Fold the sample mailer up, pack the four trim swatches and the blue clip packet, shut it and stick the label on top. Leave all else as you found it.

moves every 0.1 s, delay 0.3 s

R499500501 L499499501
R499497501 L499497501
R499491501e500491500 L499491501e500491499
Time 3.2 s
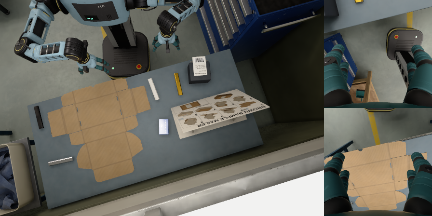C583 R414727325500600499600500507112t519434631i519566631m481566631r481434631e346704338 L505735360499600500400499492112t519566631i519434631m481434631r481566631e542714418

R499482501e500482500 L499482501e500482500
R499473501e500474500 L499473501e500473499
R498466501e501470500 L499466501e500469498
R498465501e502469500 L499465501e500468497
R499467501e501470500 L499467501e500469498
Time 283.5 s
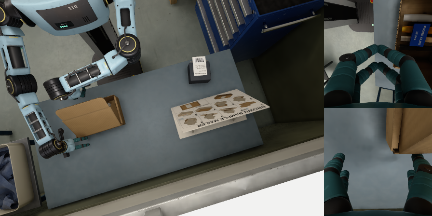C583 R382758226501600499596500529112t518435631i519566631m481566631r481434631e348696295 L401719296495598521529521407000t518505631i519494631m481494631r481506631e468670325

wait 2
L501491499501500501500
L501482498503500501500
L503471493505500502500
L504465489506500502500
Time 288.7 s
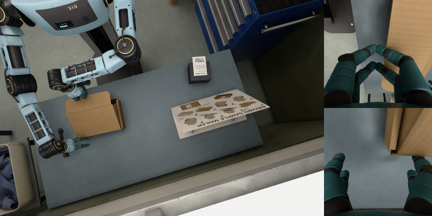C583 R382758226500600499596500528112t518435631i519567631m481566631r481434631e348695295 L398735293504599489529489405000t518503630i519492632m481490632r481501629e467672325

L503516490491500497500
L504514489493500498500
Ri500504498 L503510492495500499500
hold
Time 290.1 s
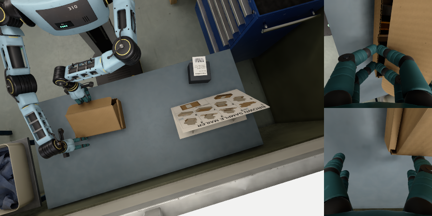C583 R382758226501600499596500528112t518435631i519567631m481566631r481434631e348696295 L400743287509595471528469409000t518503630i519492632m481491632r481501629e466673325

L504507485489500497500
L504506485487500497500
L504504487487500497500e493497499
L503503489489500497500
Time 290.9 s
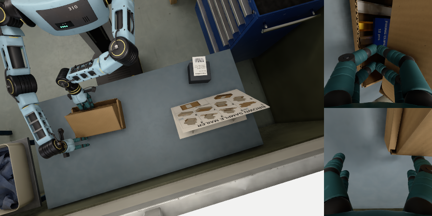C583 R382758226501600499596500528112t518435631i519566631m481566631r481434631e348696295 L402748277515586451525448418000t518504630i519492632m481491632r481501629e462673325

hold
hold
L500498506503502501500
L499494511508503502500
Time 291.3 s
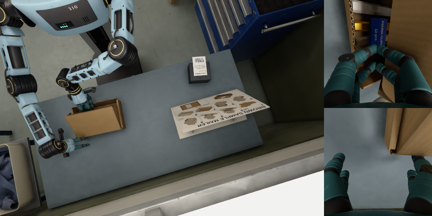C583 R382758226501600499596500528112t518435631i519566631m481566631r481434631e348696295 L402748276516585449525447419000t518504630i519492632m481491632r481501629e462673325

L496488519513505503500
L494481524517505504500
Ri500501500 L492470527520505505500
L491461527521503505500
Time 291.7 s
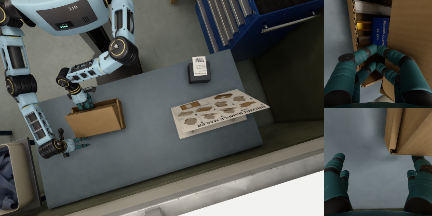C583 R382758226501600499596500528112t518435631i519566631m481566631r481434631e348696295 L402746279513588454523452415000t518504630i519492632m481491632r481502630e464672325

L490453523521502505500
L489449516520501504500
L488448505518500504500t500499499i500507497m500508496r500499499
L488449494515500503500t500503500i500502498m500503498r500504500
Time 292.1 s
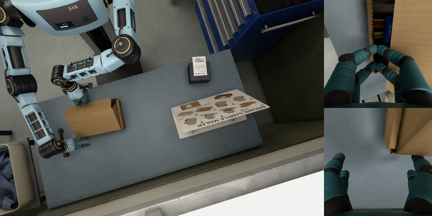C583 R382758226501600499596500529112t518435631i519566631m481566631r481434631e348696295 L399735288507596474522473406000t518504630i519493632m481491632r481502630e466669325

L492459483512500503500t500518500i500485499m500486499r500520501
L496470475509500502500t500510501i500493500m500494500r500510501
L500482470506500502500t500515500i500485500m500485500r500516501e476494500
L502490468504500501500t500504500i500495500m500495500r500505500
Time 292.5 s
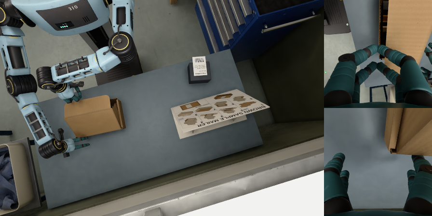C583 R382758226501600499596500529112t518435631i519566631m481566631r481434631e348696295 L395719287503600492523492403001t518509631i519491631m481491631r481508630e462665325

L502495473t500514500i500485500m500485500r500515500
L502498480501500501500t500523500i500476500m500476500r500524500
Ri500500499 L501499489t500533500i500466500m500466500r500534500
Lt500532500i500464500m500464499r500535500
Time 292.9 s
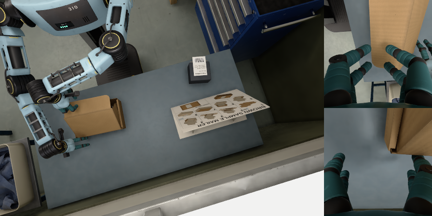C583 R382758226501600499596500529112t518435631i519566631m481566631r481434631e348696295 L395714277501600499523499403027t518522631i519479631m481479632r481521631e453664325

Lr500526499
Lt500513499i500485499
Ri500500501
hold
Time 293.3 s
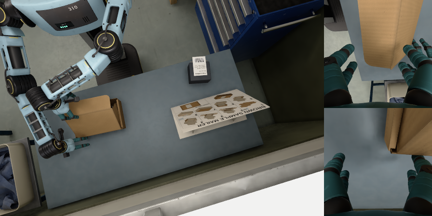C583 R382758226501600499596500529112t518435631i519566630m481566631r481434631e348696295 L395714273501600499523499403100t518559632i519442632m481442632r481557632e451664325

hold
L503506493t500495500i500509500m500505500r500495500
L504512486t500488500i500511500m500511500r500489500
L505520483t500491500i500506500m500507500r500493500
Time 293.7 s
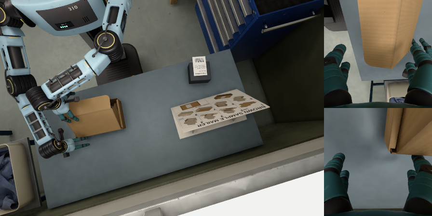C583 R382758226501600499596500529112t518435631i519566631m481566631r481434631e348696295 L395714273501600499523499403111t518564631i519437631m481436631r481563631e451664325

L505523486t500492501i500510502m500513502r500487502
L503522493t500497500i500502500m500503500r500497500
L502520498t500492501i500512501m500513501r500487501
L501517502t500482500i500527499m500527499r500473499
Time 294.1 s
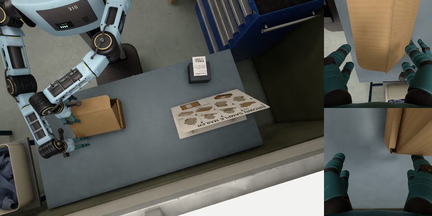C583 R382758226501600499596500529112t518435631i519566631m481566631r481434631e348696295 L396720268501600500523500403092t518554631i519446632m481445631r481554631e447667325

L501517503t500498500i500501500m500503500r500497500
Ri500499500 L501519502498500499500t500506499i500492498m500491499r500509499
Ri500499499 L501522502497500499500i500482497m500481498
L501524501496500499500i500486497m500484497
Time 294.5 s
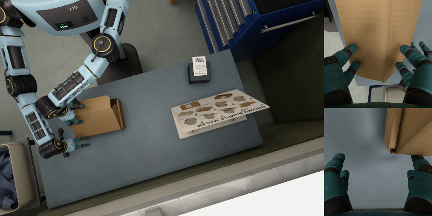C583 R382758226501600499596500529112t518435631i519566631m481566631r481434631e348696295 L396726267501600499523499403062t518541632i519462633m481463632r481536632e446670325

Ri500500499 L502523500495500499500i500490497m500489497e504508500
L502521499e502507500
Re504498500 L502517499496500500500i500498499m500497499e500506500
Ri500501500 L501511499i500501500m500501500
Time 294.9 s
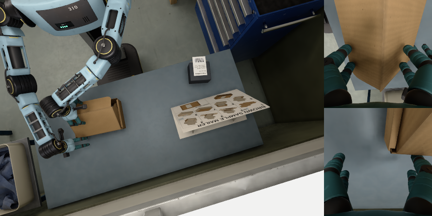C583 R382758226501600499596500529112t518435631i519565631m481566631r481434631e348696295 L396734267502600496523496403091t518552631i519444630m481444630r481552632e447674325

L501505500i500503501m500503501
Li500505502m500505502
Li500506502m500506502r500499499
Li500506502m500506502
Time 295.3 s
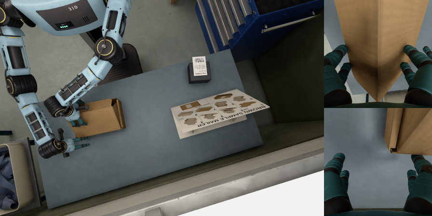C583 R382758226501600499596500529112t518435631i519566631m481566631r481434631e348696296 L396738266502600493523493403095t518552631i519441629m481441629r481553631e448675325

Li500506502m500506502
Ri500501501 Lt501500500i500506502m500506501
Li500506501m500506501
Li500506501m500506501
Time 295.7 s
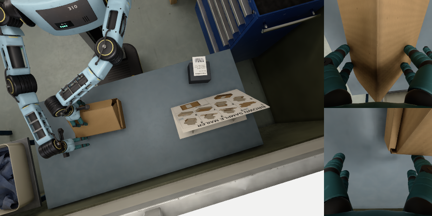C583 R382758226501600499596500529112t518435631i519566631m481566631r481434631e348696296 L396739266502600492523492403091t518552631i519445630m481445631r481553630e448675325

Lt500499500r500498501
hold
Ri500499500 Lm500504500
hold
